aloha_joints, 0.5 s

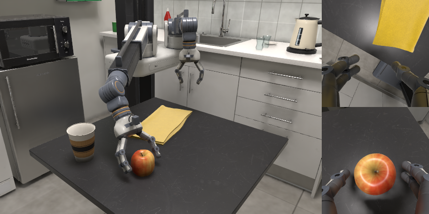R joints 55 81 268 34 -55 32, 601 -753 39, 65 -11 -76, -17 -98 -1, 100, tips 0 -59 146, 12 58 147, -12 58 146. L joints -49 97 164 -4 -94 76, 448 -270 155, 8 0 -100, -89 -45 -7, 60, tips 0 40 145, 12 -38 146, -12 -38 146. Torso joints 558. Camera 1082 -1249 518, -58 71 -39, 77 64 1
[-0.860, 1.694, 0.164, -0.061, -1.643, 1.320, 0.48, 0.000, 0.040, 0.145, 0.012, -0.038, 0.146, -0.012, -0.038, 0.146, 0.956, 1.421, 0.268, 0.600, -0.965, 0.560, 0.79, 0.000, -0.059, 0.146, 0.012, 0.058, 0.147, -0.012, 0.058, 0.146, 0.558]

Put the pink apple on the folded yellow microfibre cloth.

[-0.860, 1.694, 0.164, -0.061, -1.643, 1.320, 0.48, 0.000, 0.040, 0.145, 0.012, -0.039, 0.146, -0.012, -0.038, 0.147, 0.956, 1.421, 0.268, 0.600, -0.966, 0.561, 0.52, 0.000, -0.045, 0.146, 0.012, 0.036, 0.147, -0.012, 0.035, 0.146, 0.558]
